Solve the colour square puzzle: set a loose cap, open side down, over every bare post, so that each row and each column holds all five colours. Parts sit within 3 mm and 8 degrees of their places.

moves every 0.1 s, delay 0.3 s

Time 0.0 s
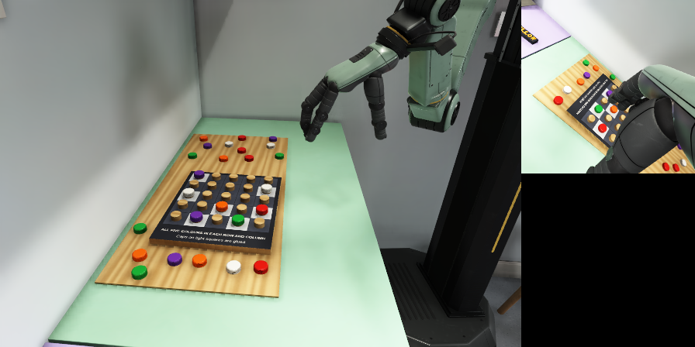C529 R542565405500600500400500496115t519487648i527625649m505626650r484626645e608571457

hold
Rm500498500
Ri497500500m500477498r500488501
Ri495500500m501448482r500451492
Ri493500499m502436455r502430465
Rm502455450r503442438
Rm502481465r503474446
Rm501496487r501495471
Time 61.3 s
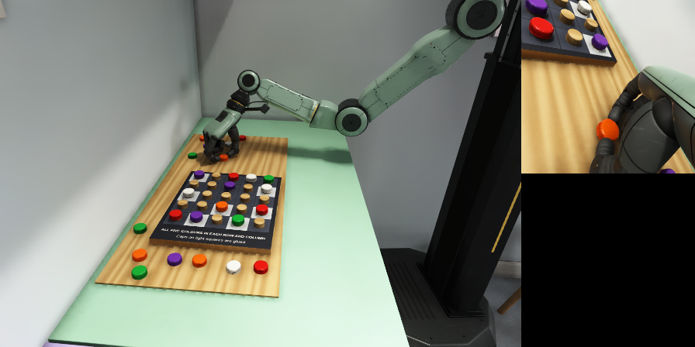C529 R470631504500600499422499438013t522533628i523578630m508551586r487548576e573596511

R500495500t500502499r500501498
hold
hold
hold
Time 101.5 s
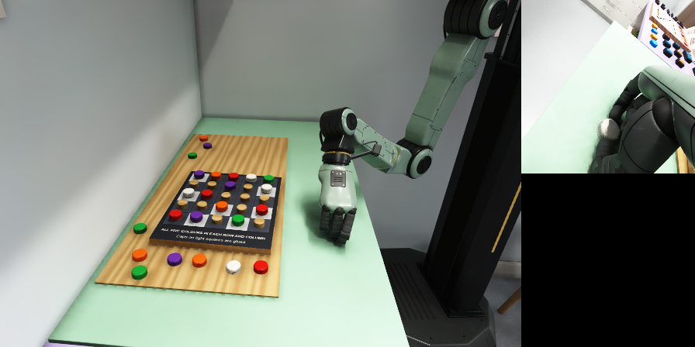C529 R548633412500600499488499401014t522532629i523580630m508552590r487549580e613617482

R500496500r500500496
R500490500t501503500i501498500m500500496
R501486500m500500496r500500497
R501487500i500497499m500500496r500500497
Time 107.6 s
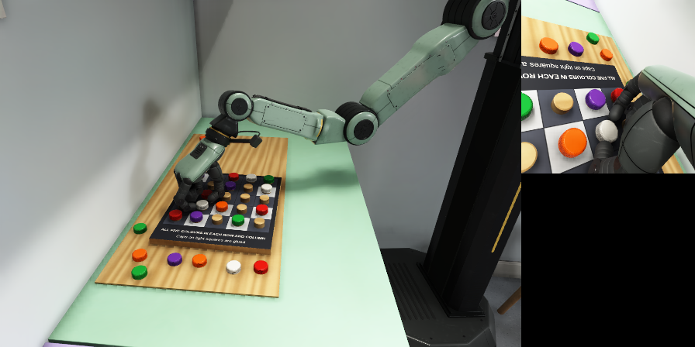C529 R465625428500600500422500438020t522528628i523582631m508553581r487550571e566588475

R495492537i500501500m500500504
R495493545r500500502
R495495550r500500501
R495497551m500500501r500500501
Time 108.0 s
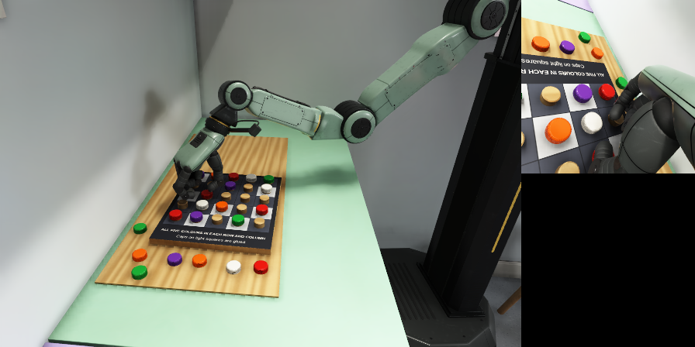C529 R463620436500600499422499438021t522528628i522584631m508552587r487548578e565587478

R494499551
R494501551
R494501551
R494500551
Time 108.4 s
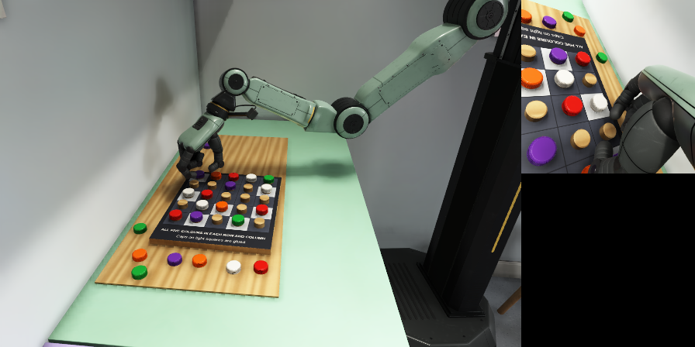C529 R461618458500600499422499438021t522528628i523584631m508552589r487548579e564588488

R494500551
R495500552
R495501552
R494503551
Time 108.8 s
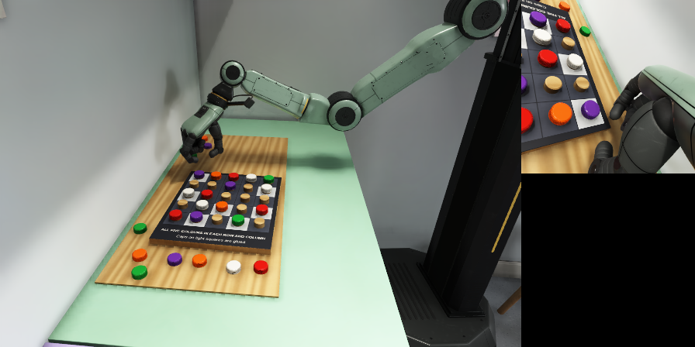C529 R459619481500600499422499438021t522528628i523584631m508552590r487548580e562587499

R494506550
R494508549
R496510544
R496509537
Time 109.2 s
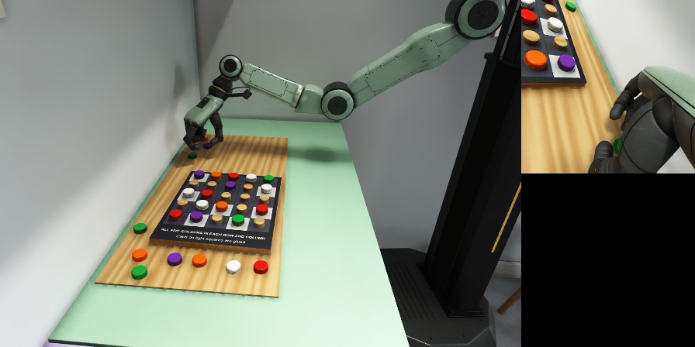C529 R456620504500600499422500438021t522528628i523584631m508552590r487548580e560583510

R497508529
R497508522
R498506515
R499503509
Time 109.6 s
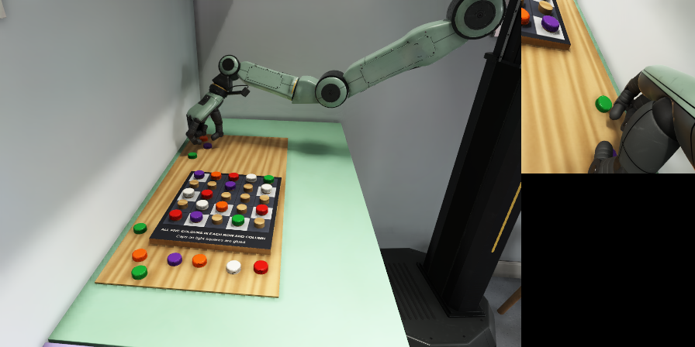C529 R454624523500600499422500438021t522528628i523584631m508552590r487548580e557577521

R499501505
hold
hold
hold
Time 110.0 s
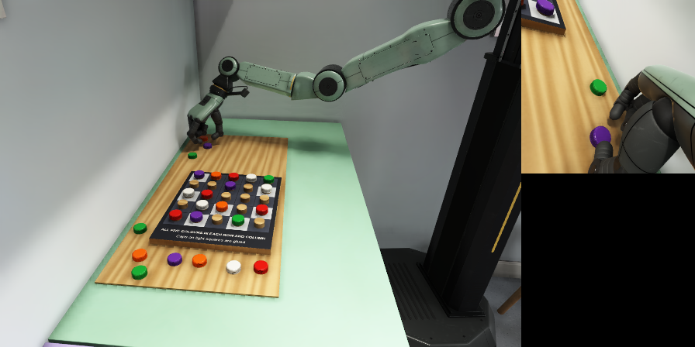C529 R454626529500600499422500438021t522528628i523584631m508552590r487548580e556573524

R501504500
R501509500
R501512500
R500511500t500501501i500498500
R500508500t500505500i501495500
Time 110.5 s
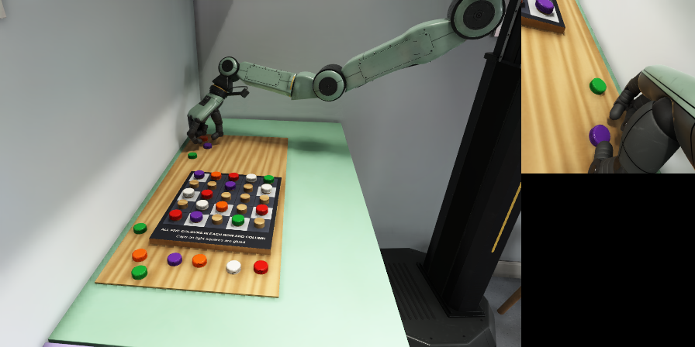C529 R454627529500600499422500438021t522528628i523584631m508552590r487548580e556573525

R500505500i501495500
R500503500i501495500
Rt500502500i500495500
Ri500495500
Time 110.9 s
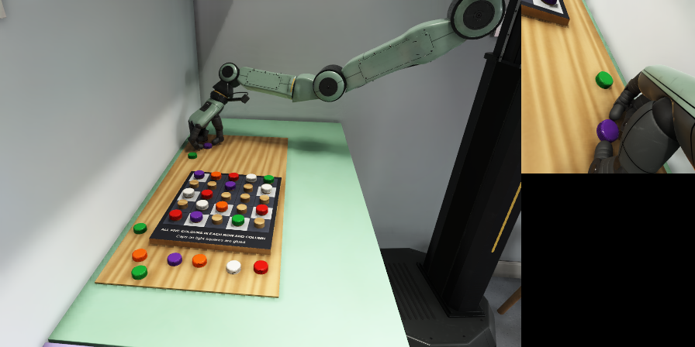C529 R454631529500600499422500438020t522529629i523583631m508552590r487548580e556573525

Rt500499499i500499499m500500499r500500499
R501499500t500500499i500499499m500500496r500500497
R501495500r500500496
R500490500t500503500i500497500m500500496
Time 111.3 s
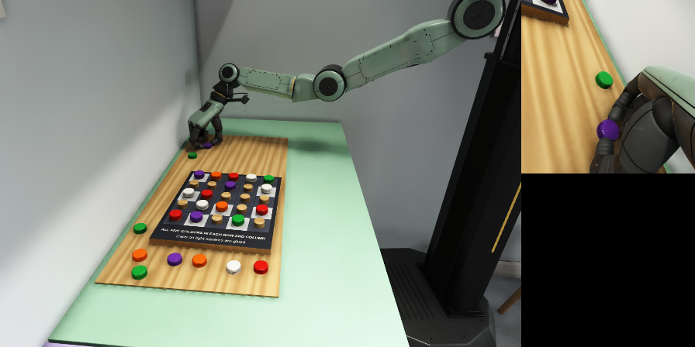C529 R454632529500600499422499438013t522533629i523578631m508552590r487548580e556573525

R500488500m500500496r500500497
R500489500m500500496r500500497
R500491500t500503499i500496499m500500497r500501497
Rm500501498
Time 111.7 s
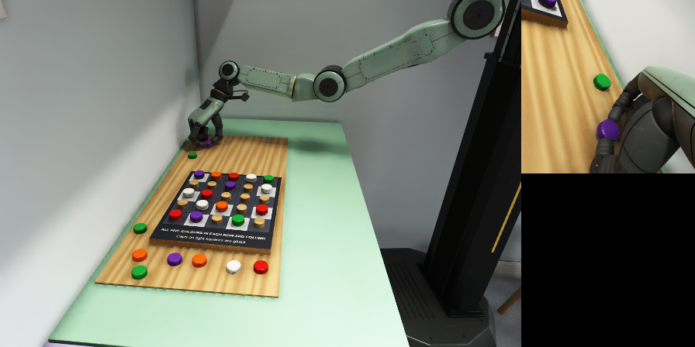C529 R454629529500600499422500438013t522533628i523578630m508552585r487548576e556573525

R500498500r500501498
hold
hold
R502498496
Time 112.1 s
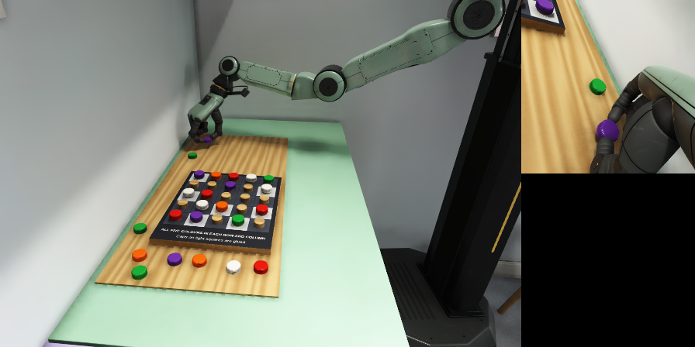C529 R454626529500600499422500438012t522533629i523577631m508553581r487549572e556573525

R505496490
R510492481
R516490472
R520489464
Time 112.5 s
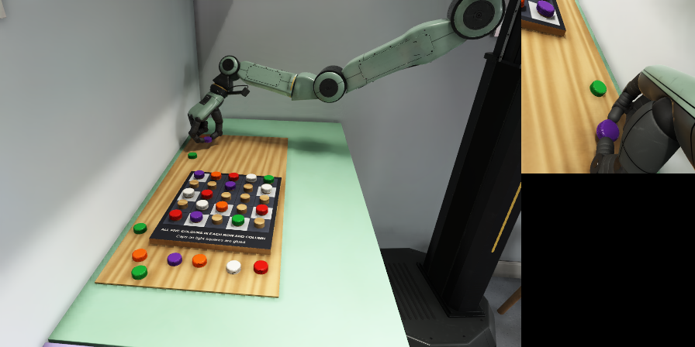C529 R454625528500600499422500438012t522533629i523578631m508553580r487550571e557574524

R522490459
R523492456
R524494455
R525497454
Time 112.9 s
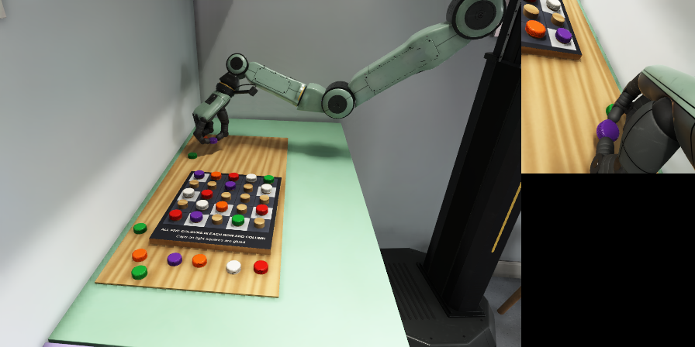C529 R462621514499600500421499438012t522534629i523578631m508553580r487550571e562584518

R525499453
R524501454
R524501454
R524501454
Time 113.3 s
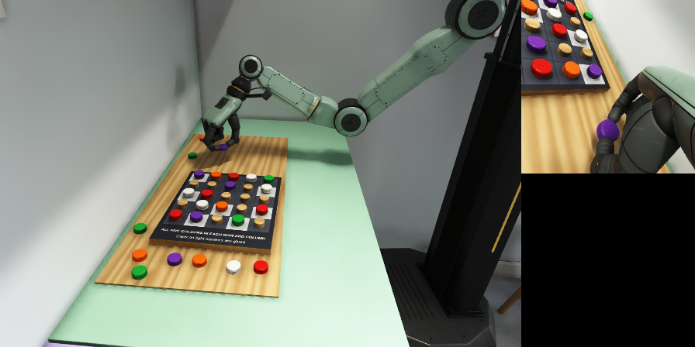C529 R472618494499600500421499438012t522534629i523578631m508553580r487550571e571595507

R524500454
R524500455
R524500455
R524501455
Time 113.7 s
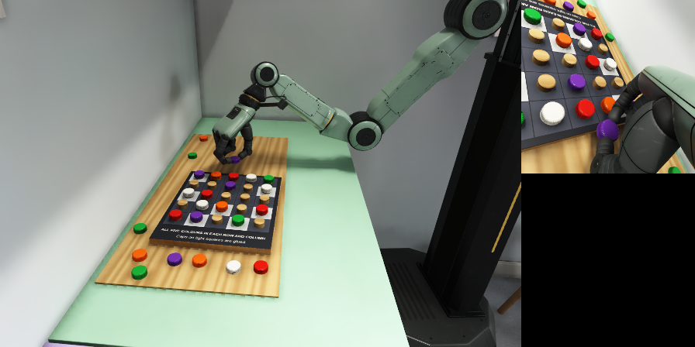C529 R482618476500600500421499438012t522534629i523578631m508553580r487550571e579602498

R524501456
R522501460
R519502466
R515503473
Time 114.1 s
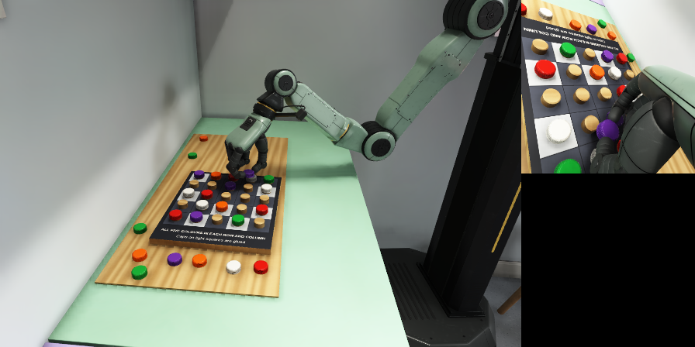C529 R494619453500600500421500438012t522534629i523578631m508553580r487550571e586607489

R511505479
R507506487
R504505494
R501503498
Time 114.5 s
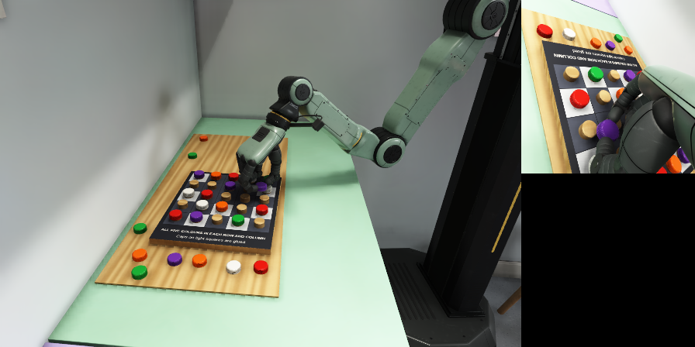C529 R502620439500600500421500438012t522534629i523578631m508553580r487550571e591609483

hold
hold
R500501500500501500500
R500503500
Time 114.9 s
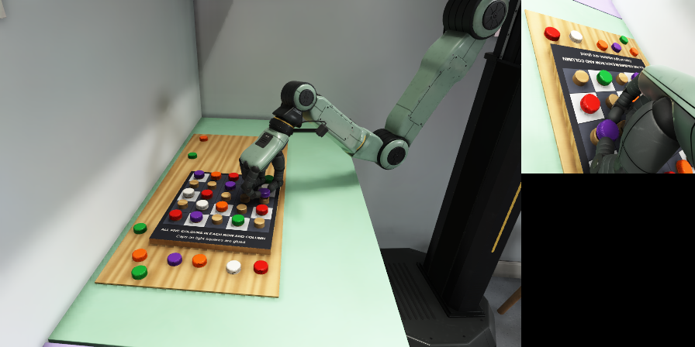C529 R503622437500600500421500438012t522534629i523578631m508553580r487550571e593610482

R501504500
R501505500
R500506500
R500506501
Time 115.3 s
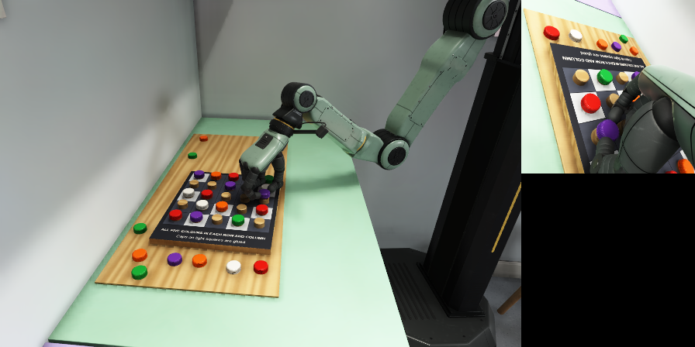C529 R503622436500600499421500439012t522534629i523578631m508553580r487550571e594610482

R500506501
R500506500
hold
hold
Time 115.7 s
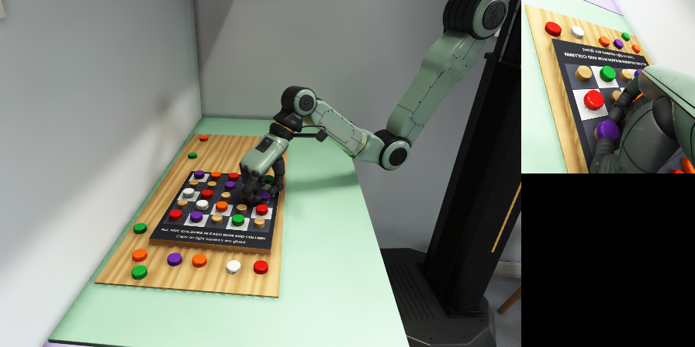C529 R503625437500600499421500439012t522534629i523578631m508553580r487550571e595611482

Rt500501500i500497499
Ri500499500
Rt500499500i500501500
hold
Rt500499500i500501500
Rt500498500
Rt500496501i499503500
Rt500496500i499504500
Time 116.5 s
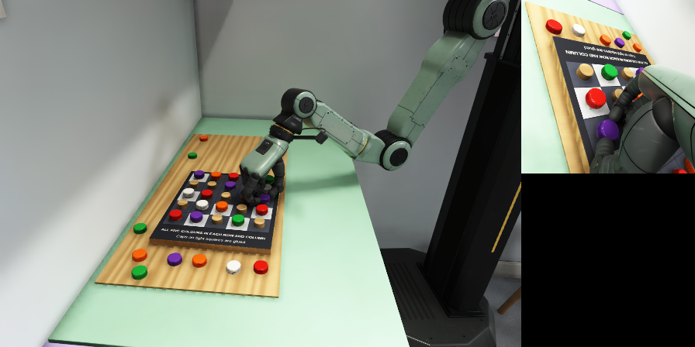C529 R503626437500600499421500439014t522533629i523579631m508553580r487550571e596611483

Rt500498500m500500502r500499502
Rt500501499i500501499m500499505r500499505
Rm500499506r500499506
R500497500t500501500m500500506r500500505
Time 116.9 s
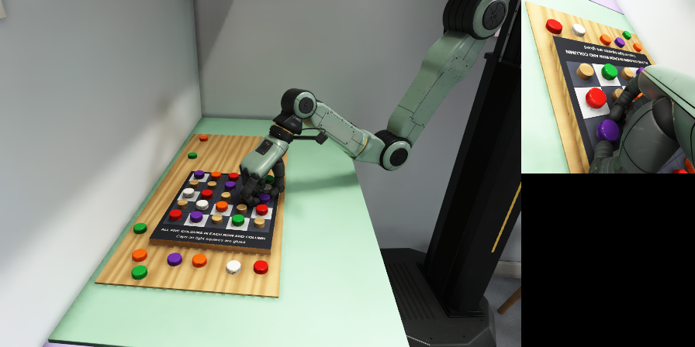C529 R503626437500600500421500439019t522529629i523582631m508553580r487550571e596611483

R500494500m500500504r500500504
R500490500
R500488498t500498500i500502500m500500501
R500489488
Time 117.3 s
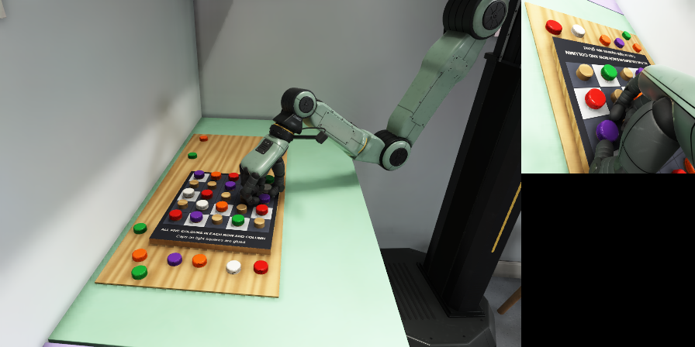C529 R503625437500600499421500439018t522530628i523583630m508553588r487549578e595611482

R500491475
R499493461
R498495452
R498496447
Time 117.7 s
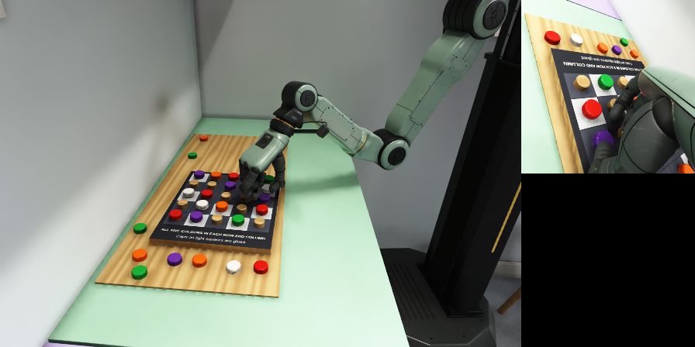C529 R503621433500600499421500439021t522528629i523584630m508553589r487549580e593610481

R498497446
R498499446
R499501448499499501500
R499505453
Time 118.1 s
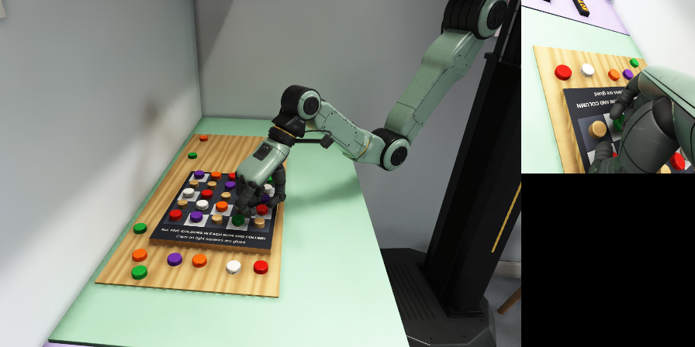C529 R502619414501600500421500439021t522528629i523585630m508553589r487549580e589605471

R499508459
R499512468
R499514479
R499513490
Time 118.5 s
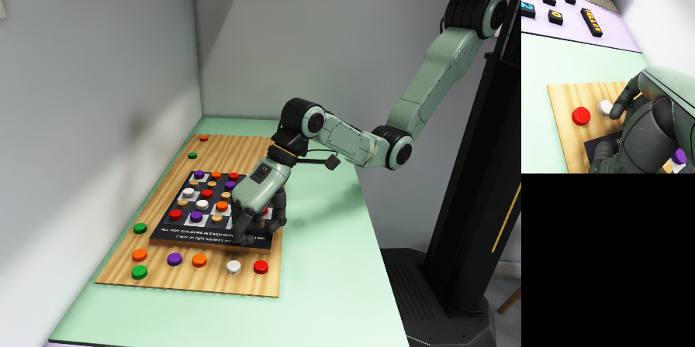C529 R501620389501600500422500438021t522528629i523585630m508553589r487549580e586598459

R500509496
hold
R500502501
R500501501
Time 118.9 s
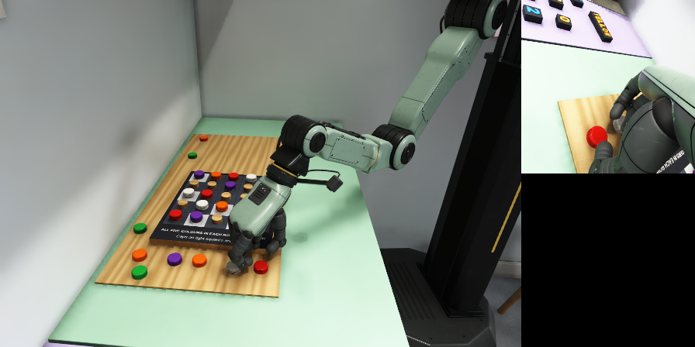C529 R501625381500600500421500438021t522528629i523585630m508553589r487549580e586596454

hold
R500500500
R501504500
R502509500
R502512501
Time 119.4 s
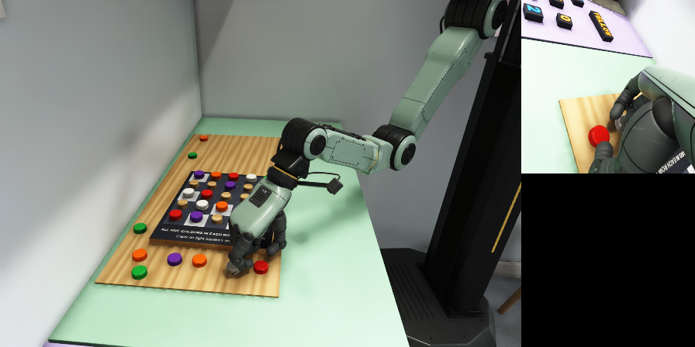C529 R501626381500600499421499438021t522528629i523585630m508553589r487549580e586596455

R501511501t500502500i500498500
R500508500t500505500i500495500
R500505500
R500503500i500495500
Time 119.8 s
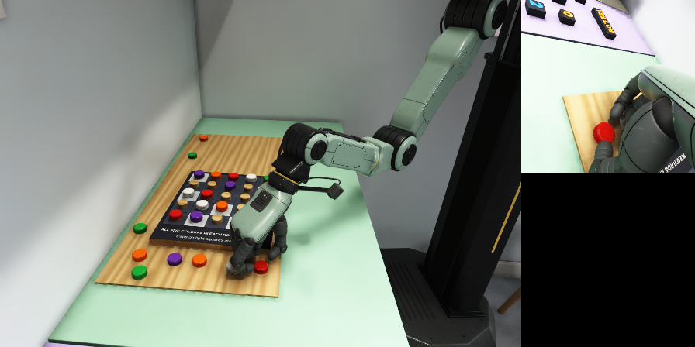C529 R502630381500600499421499438021t522528629i523585630m508553589r487549580e587597455

Ri500495500
Rt500501500
Rt500499500i500499500
R501499501t500500499i500499499m500500497r500500497
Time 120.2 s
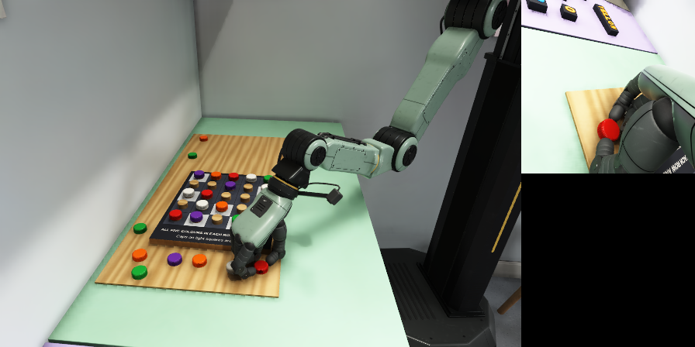C529 R502632381500600499421499438014t522532629i523580630m508553589r487549580e588598456

R501495501m500500496r500500496
R500490500t501503499i501497499
R499488499m500500496r500500497
R499489500i500497500m500500496r500500497
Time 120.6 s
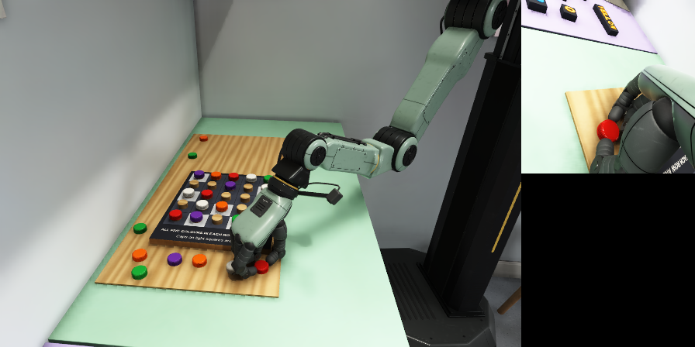C529 R502632381500600499421499438014t522532629i523578630m508553589r487549579e588598456

R500491500m500500496r500501497
R500495500m500500497r500501497
Rr500501498
hold
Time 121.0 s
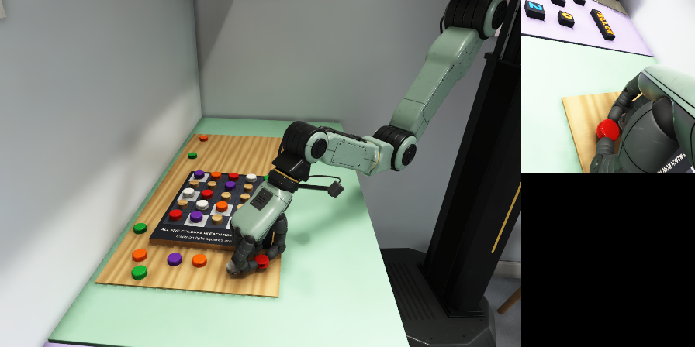C529 R502627381500600499421499438013t523533628i524578630m508553583r487549574e587597455

hold
R500494502
R499489505
R498485516
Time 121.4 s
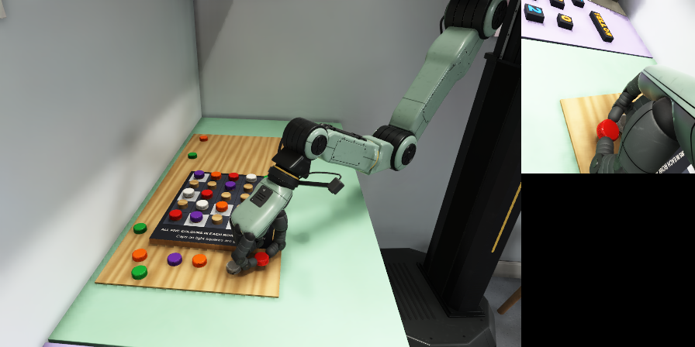C529 R502626381500600499421499438012t523533628i523578631m508553580r487550571e586597455

R497485529
R494489541
R492493549
R492498553
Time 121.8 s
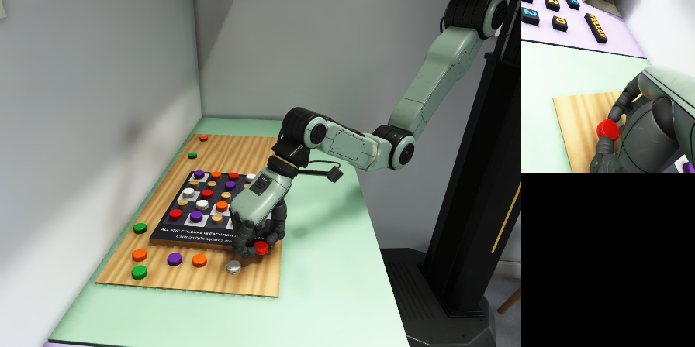C529 R501621386499600499422499438012t523533628i523578631m508553580r487550571e586597456

R493500553
R493501553
R493501553
R492500553
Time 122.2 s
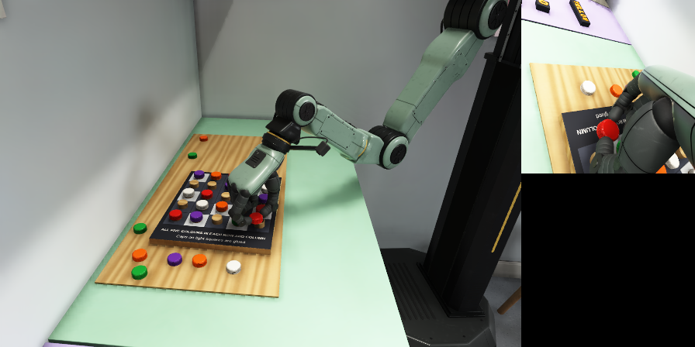C529 R498618407499600499421499438012t523534628i523578631m508553580r487550571e586601466

R492501552
R493501547
R495503540501501499500
R496505531
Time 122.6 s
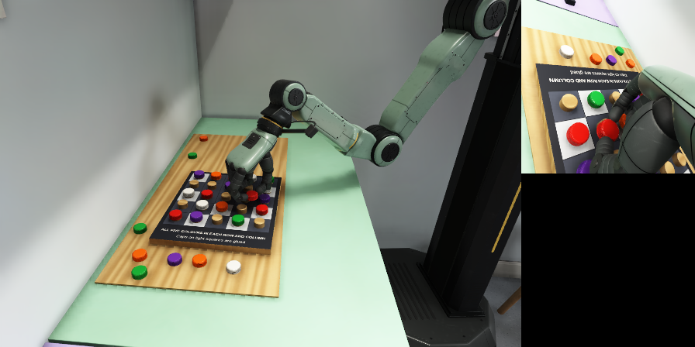C529 R495618431499600499422499438012t523534628i523578631m508553580r487550571e586605477

R497505524t499501499i501496498
R498505515
R499505507
R499503502
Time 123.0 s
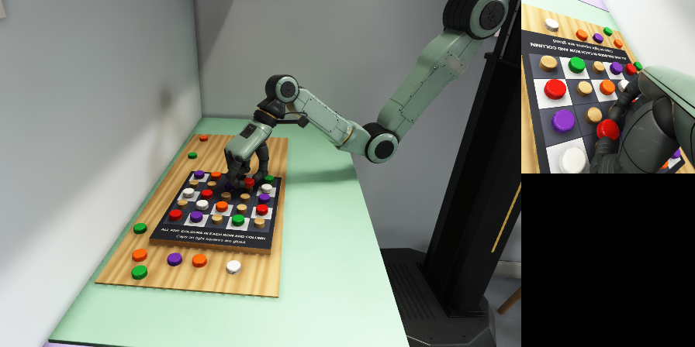C529 R493620446500600499421499439012t523534628i523578631m508553580r487550571e586607485

hold
hold
hold
R500501501
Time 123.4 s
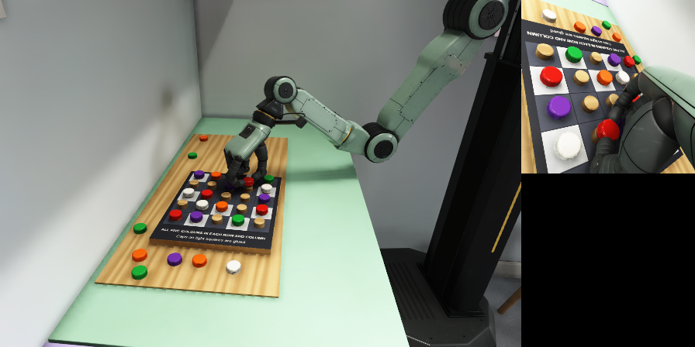C529 R492622450500600499421500439012t522533628i524578630m508553580r487550571e587607487

R500503501
R501505500
R501506500
R500506500
R500506500
R500506500
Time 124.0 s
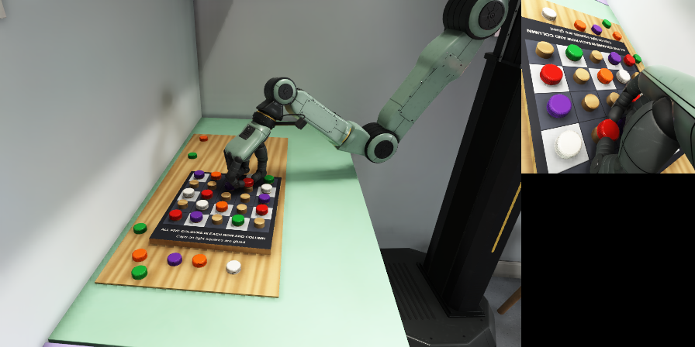C529 R492623451500600500421500439012t522533628i524578630m508553580r487550571e587607487

R500505500
R500503500
hold
hold
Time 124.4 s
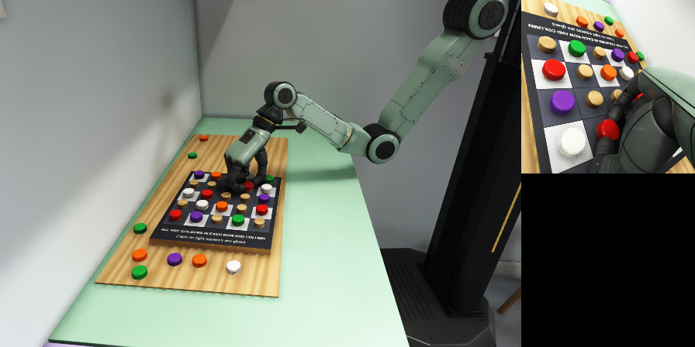C529 R492626451500600500421500439012t522533628i524578630m508553580r487550571e588608487

Rt500501500i500498499
Rt501500500i500499500
Rt500499500i500501500
hold
Rt500498500i500501500
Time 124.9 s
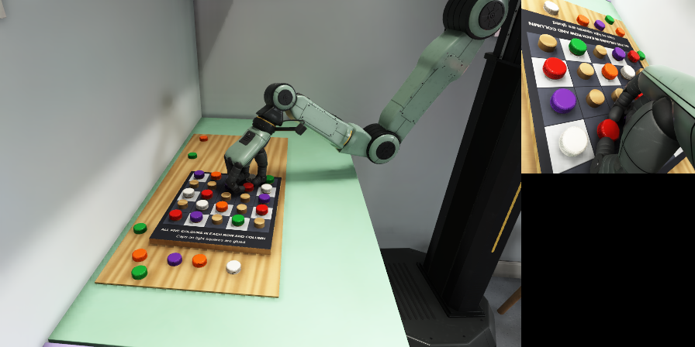C529 R492626451500600500421500439012t522533629i523578630m508553580r487550571e589608487

Rt500498500i500501500
Rt500496501i500503500
Rt500495501
hold
Rt500494500
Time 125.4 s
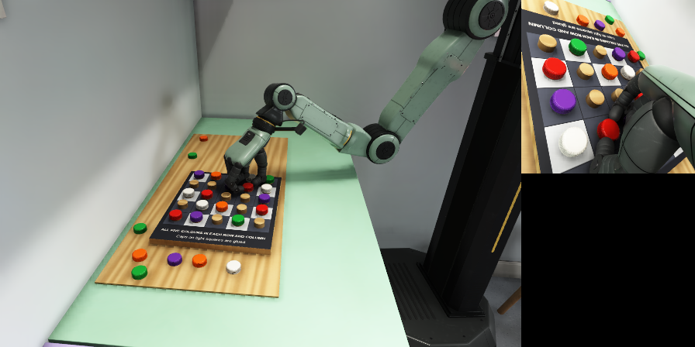C529 R492626450500600500421500439014t522533628i523580630m508553580r487550571e589608487

R501499501i500499500
R502496501t500494501
R502492501t500494501
R501489501t500495501
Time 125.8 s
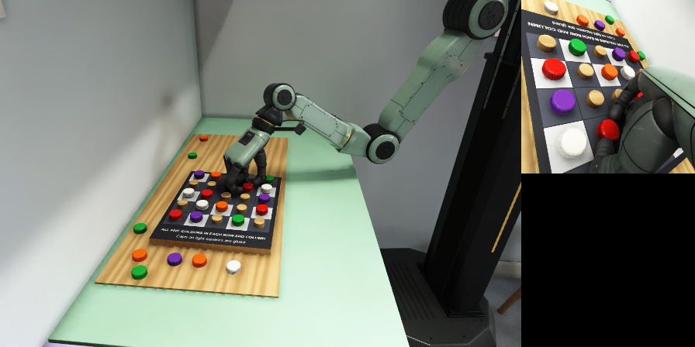C529 R492626450500600500421500439016t522532628i523582630m508553580r487550571e588608487

R499488494t500499500i499503500m500500503r500499502
R498490484t500502500m500500506r500499505
R498492472500501500500m500500507r500499506
R497493461500502500500m500500505r500500505
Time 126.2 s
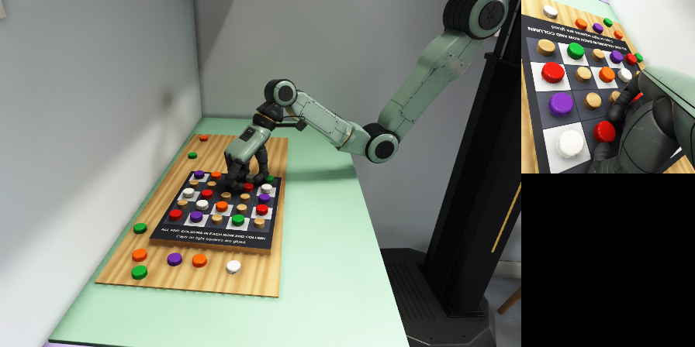C529 R492623451500600500421500439022t522526629i523581630m508553580r487550571e587607487

R497495454500502501500m500500503r500500503
R497496452500502501500m500500502r500500502
R497498452500502500500
R497499451500503500500
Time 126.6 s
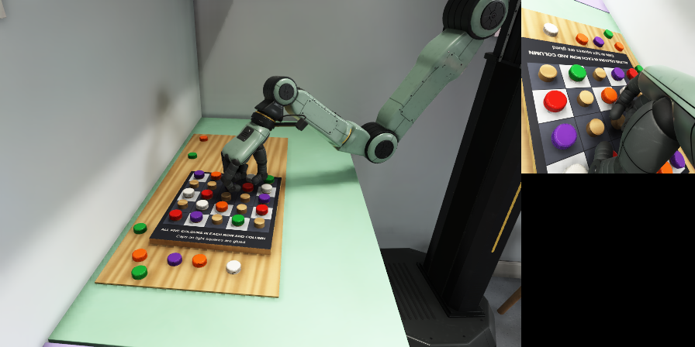C529 R491619439501600499420500440021t522528629i522584630m508552587r487549577e584605481

R498500451
R498500451499502501500
R497500451499502501500
R496502452499502501500
